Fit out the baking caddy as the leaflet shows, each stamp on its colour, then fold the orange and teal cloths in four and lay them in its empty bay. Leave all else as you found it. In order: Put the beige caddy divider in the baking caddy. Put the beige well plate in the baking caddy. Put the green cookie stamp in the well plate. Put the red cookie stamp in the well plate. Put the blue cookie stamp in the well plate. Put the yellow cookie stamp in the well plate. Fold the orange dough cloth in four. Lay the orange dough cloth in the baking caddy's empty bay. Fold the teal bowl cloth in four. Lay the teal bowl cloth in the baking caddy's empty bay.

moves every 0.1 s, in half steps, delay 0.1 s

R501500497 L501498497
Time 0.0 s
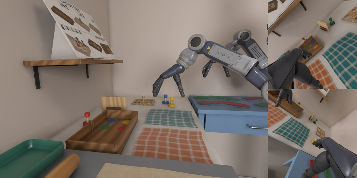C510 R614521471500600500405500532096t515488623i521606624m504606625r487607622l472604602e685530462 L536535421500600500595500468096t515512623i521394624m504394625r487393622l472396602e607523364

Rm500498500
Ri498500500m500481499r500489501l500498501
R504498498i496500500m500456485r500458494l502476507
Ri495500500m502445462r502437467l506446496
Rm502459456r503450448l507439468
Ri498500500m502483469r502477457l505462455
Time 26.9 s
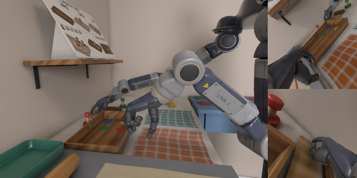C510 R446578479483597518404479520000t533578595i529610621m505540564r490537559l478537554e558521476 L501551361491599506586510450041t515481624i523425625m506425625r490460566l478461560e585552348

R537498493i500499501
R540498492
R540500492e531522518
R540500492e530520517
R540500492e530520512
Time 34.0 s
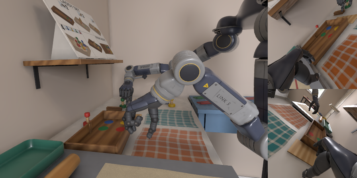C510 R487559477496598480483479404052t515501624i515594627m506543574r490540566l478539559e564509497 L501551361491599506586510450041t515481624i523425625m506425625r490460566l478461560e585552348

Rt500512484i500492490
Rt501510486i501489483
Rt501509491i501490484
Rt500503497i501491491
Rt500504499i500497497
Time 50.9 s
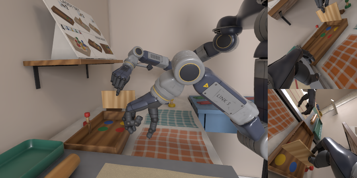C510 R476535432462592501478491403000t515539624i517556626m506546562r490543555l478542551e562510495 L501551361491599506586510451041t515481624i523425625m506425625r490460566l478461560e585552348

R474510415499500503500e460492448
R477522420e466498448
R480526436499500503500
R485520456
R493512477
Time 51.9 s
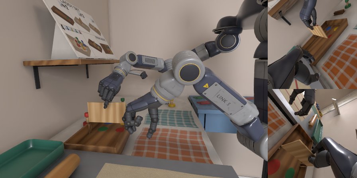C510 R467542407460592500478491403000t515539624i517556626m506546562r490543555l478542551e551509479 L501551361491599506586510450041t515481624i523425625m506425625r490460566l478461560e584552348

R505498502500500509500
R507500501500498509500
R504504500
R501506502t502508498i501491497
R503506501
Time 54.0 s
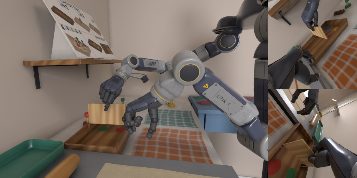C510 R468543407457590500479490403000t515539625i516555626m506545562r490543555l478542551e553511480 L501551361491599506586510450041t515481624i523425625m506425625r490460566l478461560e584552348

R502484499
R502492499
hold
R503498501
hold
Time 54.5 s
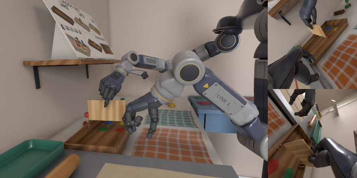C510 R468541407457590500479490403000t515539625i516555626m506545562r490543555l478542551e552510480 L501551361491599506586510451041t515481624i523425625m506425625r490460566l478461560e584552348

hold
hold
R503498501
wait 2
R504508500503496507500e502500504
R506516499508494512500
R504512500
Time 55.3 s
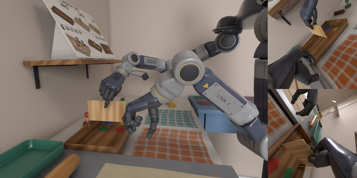C510 R468542407453588501481492402000t515539625i516555626m506545562r490543555l478542551e553510481 L501551361491599506586510451041t515481624i523425625m506425625r490460566l478461560e585552348

R504504498501498502500
R502502499
R502504499
R502506499
R504506500
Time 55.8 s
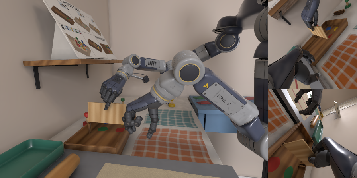C510 R468544407453588501482492402000t515539625i516555626m506545562r490543555l478542551e553511480 L501551361491599506586510451041t515481624i523425625m506425625r490460566l478461560e585552348

R506504499
R509502500
R506504499
R503506501
R500508500501500497500
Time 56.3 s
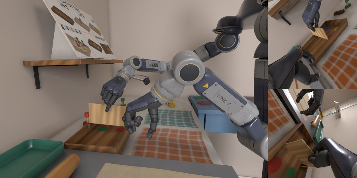C510 R469546407453588501482492402000t515539625i516555626m506545562r490543555l478542551e554512481 L501551361491599506586510450041t515481624i523425625m506425625r490460566l478461560e585552348

R498508501
R500504500499500498500
hold
R503498501
hold
hold
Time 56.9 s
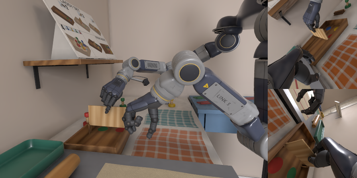C510 R468547407454589501482492402000t515539625i516555626m506545562r490543555l478542551e554513480 L501551361491599506586510450041t515481624i523425625m506425625r490460566l478461560e585552348

R501506502
R500516500499500498500
R500524500500500496500
R500530500
R500528500501500497500
R500520500
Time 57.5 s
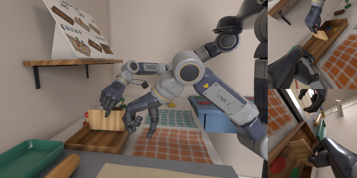C510 R468554407456590501482493402000t515539625i516555626m506545562r490543555l478542551e554515477 L501551361491599506586510451041t515481624i523425625m506425625r490460566l478461560e585552348

R503512501
R503508501
hold
hold
hold
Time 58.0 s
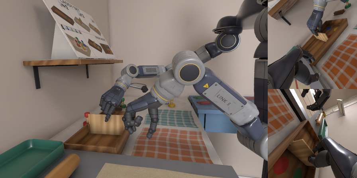C510 R468557407457590502482493402000t515538625i516556626m506545562r490543555l478542551e554516477 L501551361491599506586510451041t515481624i523425625m506425625r490460566l478461560e585552348

Rt500504499i500495499
Rt500499500i500499500
R503496501t500499500i500501500
Rt500498500i500503500
R503488501t501497500i500504500
R503478501t500492500i499508500m500500502r500499502l500499501
R504468509499502498500t500485500i499515500m500497504r500496504l501497503e497484512
R510462522497506499500t500485500i499514500m500498508r500499505l501497505e501484524
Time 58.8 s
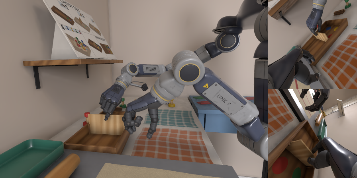C510 R468553407457590502482493402007t515532625i516562626m507545564r490543557l478541551e554514478 L501551361491599506586510451041t515481624i523425625m506425625r490460566l478461560e585552348

R519468549496516497500i500510499m500499504r500499503
R527480574495524494500m500500506r500500506l500500505
R533486591492530493500m500500505
R533490597492532493500r500500504
R533492597492532493500r500500502l501500502e557516550
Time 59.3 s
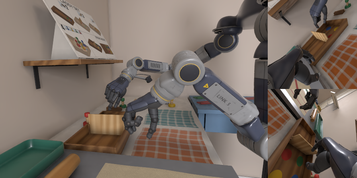C510 R474547425462592505462489408025t515519625i515575625m507543573r490540565l478539558e565517492 L501551361491599506586510450041t515481624i523425625m506425625r490460566l478461560e585552348

R533492597494532492500e557512546
R533492597494532492500e558514537
R532494598494532492500e558514532
R533496597494532492500e556512529
R533498597494532492500e556512524
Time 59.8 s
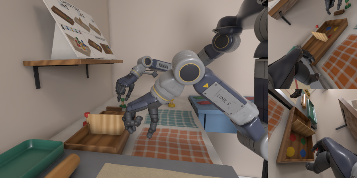C510 R483545453471595509435487425025t515519625i515575625m506543574r490540566l479539560e582521502 L501551361491599506586510450041t515481624i523425625m506425625r490460566l478461560e585552348

R533498597492532493500e553510519
R532498600492532493500e550508516
R534500599494532492500e546506513
R533500597494532492500e543504510
R532498598494532492500e538500510
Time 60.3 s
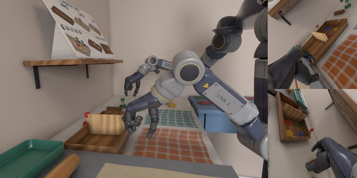C510 R493546481480598509414487450025t515519625i515575625m506543574r490540566l479539560e596524507 L501551361491599506586510450041t515481624i523425625m506425625r490460566l478461560e585552348

R532498598494532492500e534498510
R533500597495532494500e531498509
R533502597493532495500e528496508
R533510595492532493500e523496507
R531520596494532492500e520498504
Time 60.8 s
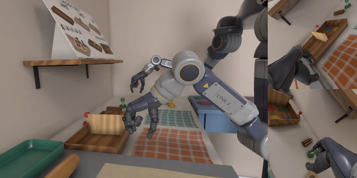C510 R502546508489599507403491480025t515519625i515575625m506543574r490540566l479539560e606523509 L501551361491599506586510450041t515481624i523425625m506425625r490460566l478461560e585552348

R532526594494534492500e517500503
R532528594495534494500e514498502
R531530592495532494500e509496505
R530528585495528494500e503494505
R523522567496522495500e500494504
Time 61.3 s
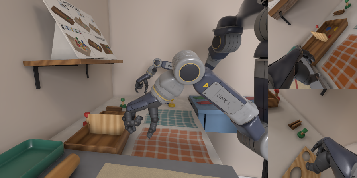C510 R510554534498600502401498511025t515519625i515575625m506543574r490540566l479539560e609523510 L501551361491599506586510450041t515481624i523425625m506425625r490460566l478461560e585552348

R516512543496516497500
R509504518499508498500
R504500503
hold
R501498497
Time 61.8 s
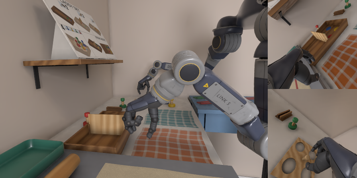C510 R513557542500600500402500520025t515519625i515575625m506543574r490540566l479539560e609522510 L501551361491599506586510450041t515481624i523425625m506425625r490460566l478461560e585552348

hold
hold
R500498496
R500496496
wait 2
R501498497
hold
R501502497t500506499i500496500
R502510499
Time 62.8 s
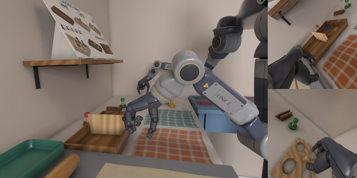C510 R513557542500600500402500520025t515519625i515575625m506543574r490540566l479539560e609522510 L501551361491599506586510450041t515481624i523425625m506425625r490460566l478461560e585552348

R502520499t500506500
R501528497i500497500
R501524497t500503500i500497500
R502514499t500504500i500497500
R502504499t499504500i499497500
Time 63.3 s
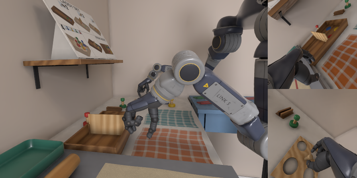C510 R513563542500600500402500520015t516526624i516569625m507543574r490540566l479539560e609525508 L501551361491599506586510450041t515481624i523425625m506425625r490460566l478461560e585552348

Rt499504500i499497500
Rt500504500i500496500
Rt500504500i500496500
Rt500499500i500496500
Ri500496500
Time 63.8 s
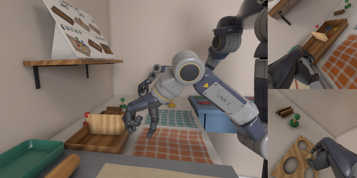C510 R513564542500600500402500520007t515531625i515564625m507543574r490540566l479539560e609525508 L501551361491599506586510450041t515481624i523425625m506425625r490460566l478461560e585552348

Rt500502500i500499500
R501494497t501509498i501495498m500500499r500500499l500500499
R499486489t501514496i502490496m500500497r500500497l500500497
R493472477t501515495i502487495
R485462456t501513496i502488496m500500497r500500497l501500497
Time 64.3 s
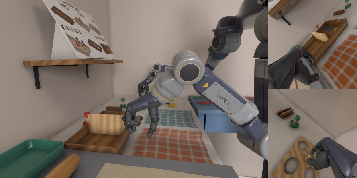C510 R512561540500600500402500520004t515534624i516562624m507543572r490540564l479539557e609524508 L501551361491599505586510450041t515481624i523425625m506425625r490460566l478461560e585552348

R475456430m500500497r500500497l501501497e489494505
R471456412m500500497e482494504
R469454408m500500497r500500497l500500498e474494501
R467456407m500500497r500500497l500500498e467492500
R467460407500498500500e460490499
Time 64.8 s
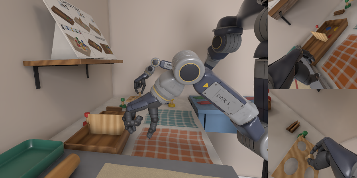C510 R504549518500600500402500521004t515534624i516562624m507544567r490540559l479540554e603523509 L501551361491599506586510451041t515481624i523425625m506425625r490460566l478461560e584552348

R467470405m500500497r500501497l500501498e456492497
R467480403e453494494
R466488401e450496489
R466494401500498500500m500501498r499501499l500501499e447498483
R466498401e444496480
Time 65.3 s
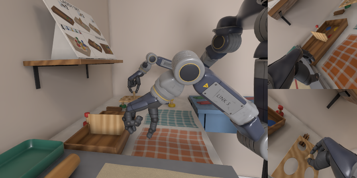C510 R494545491500600500402500519004t515534624i516562624m507544564r490541557l478541552e590522506 L501551361491599506586510450041t515481624i523425625m506425625r490460566l478461560e584552348

R466498401e442494477
R466498401r500502499e440492471
R466498401e438490468
R466498401e436488464
R466500401500498500500e438488459
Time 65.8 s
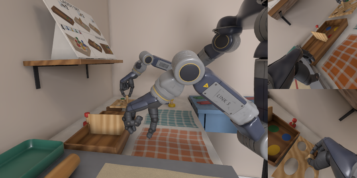C510 R484545464500600500402500519004t515534624i516562624m507545563r490543556l478542551e573519498 L501551361491599506586510450041t515481624i523425625m506425625r490460566l478461560e585552348

R468502400e440486453
R466504401e442486448
R467506403499500503500e444486445
R467508405e447484441
R472506418
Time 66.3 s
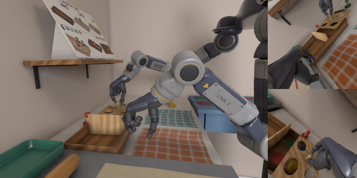C510 R474547437500600500402500518004t515534624i516562624m507545563r490543556l478542551e557515483 L501551361491599506586510450041t515481624i523425625m506425625r490460566l478461560e584552348

R480504441500498500500
R491500467
hold
R502498499
hold
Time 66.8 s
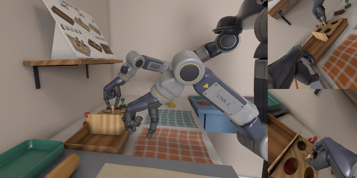C510 R471548428500600500402500517004t515534624i516562624m507545563r490543556l478542551e553513477 L501551361491599506586510450041t515481624i523425625m506425625r490460566l478461560e584552348

R503498501t502513496
hold
hold
R504498503
hold
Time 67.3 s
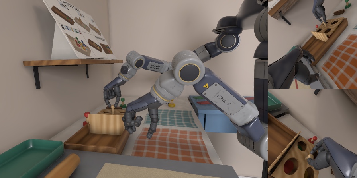C510 R471548428500600500401500517004t515534624i516562624m507545563r490543556l478542551e553514477 L501551361491599506586510451041t515481624i523425625m506425625r490460566l478461560e584552348

R504498503
hold
hold
R503496496503502507500
R504494494507504510500
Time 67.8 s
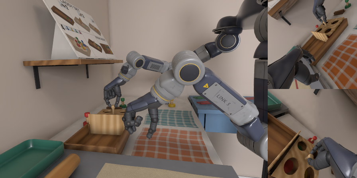C510 R471548429498600501402498518004t515534624i516562624m507545563r490543556l478542551e553514477 L501551361491599506586510451041t515481624i523425625m506425625r490460566l478461560e584552348

R505498496505504506500
R504502498
R502506499
R503506501
R506504499
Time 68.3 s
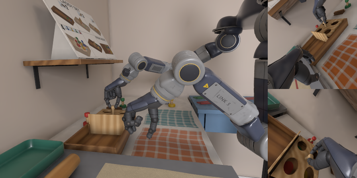C510 R471549428496600503402495520004t515534624i516562624m507545563r490543556l478542551e554515477 L501551361491599506586510451041t515481624i523425625m506425625r490460566l478461560e584552348

R509502500
R507504501
R503506501
R500508500499500498500
R500508500500500496500
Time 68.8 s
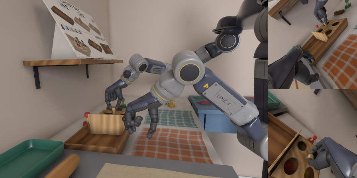C510 R472551428496600503402496520004t515534624i516562624m507545563r490543556l478542551e554516477 L501551361491599506586510451041t515481624i523425625m506425625r490460566l478461560e584552348

hold
R500498500500500500500
hold
hold
R503506501
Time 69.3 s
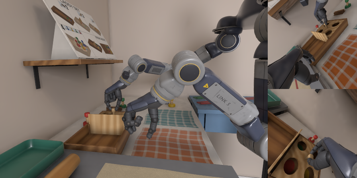C510 R471552428498600503402497519004t515534624i516562624m507545563r490543556l478542551e554516476 L501551361491599506586510451041t515481624i523425625m506425625r490460566l478461560e584552348

R503516501
R501524502499500498500
R501528502e502504499
R503528501499500498500t503513496i501489497
R503520501
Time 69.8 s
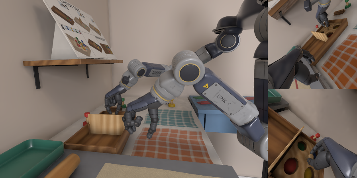C510 R471559428499600503402498520004t516534624i516562625m507545563r490543556l478542551e555518476 L501551361491599506586510451041t515481624i523425625m506425625r490460566l478461560e584552348

R502512499
R502508499
Ri502487496
R502500504500500500500
Rt497507498
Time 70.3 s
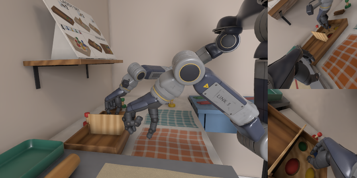C510 R471561428499600503402498519000t519543622i517554623m507544563r490543556l478542551e555518476 L501551360491599506586510451041t515481624i523425625m506425625r490460566l478461560e584552348

Rt497505498
hold
Ri501494498
hold
Rt496485503i498511503m499499509r500497507l501498506
Rt496477503i498519503
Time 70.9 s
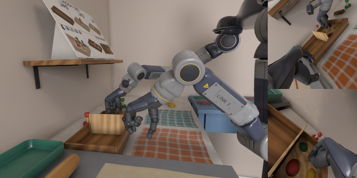C510 R471561428499600502402498519000t519543621i517554623m507544563r490543556l478542551e556518476 L501551360491599506586510451041t515481624i523425625m506425625r490460566l478461560e584552348

Rt496470502i499525502r500498506
R503496501i500516500m500500502
R502494499t500491500i500507500m500500502r500500502l500500502
R503486501t500499500i500501500m500500503r500500502
R503478507r500500502l500500502
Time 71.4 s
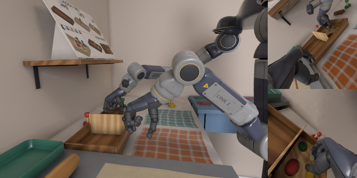C510 R471560428499600502402499519033t515513624i515579625m506543572r490540563l479539557e556518476 L501551361491599506586510450041t515481624i523425625m506425625r490460566l478461560e584552348

R504472531r500500502
R504472558
R506480586e526496550
R507490603497500499500e536500556
R506494610e540504552
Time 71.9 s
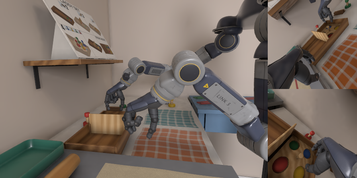C510 R472554443499600502402499519032t515514624i515579626m506543574r490540566l479539559e561518487 L501551361491599506586510451041t515481624i523425625m506425625r490460566l478461560e585552348

R506496610e538502546
R507496607e536500543
R507498607e536498538
R505498608500502500500e532496534
R506498610e528494531
